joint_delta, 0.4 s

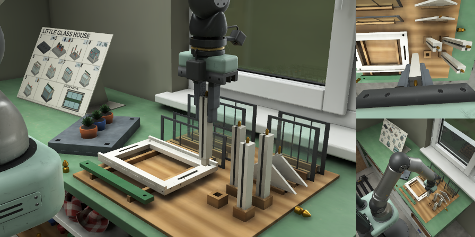R joints 10 24 -1 123 1 32 -15, 448 -76 962, 0 0 -100, 6 -100 0, 19. Torso joints 587. Camera -118 -582 1209, 66 68 -32, 72 -69 0

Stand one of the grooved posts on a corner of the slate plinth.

R376535526442478525591481
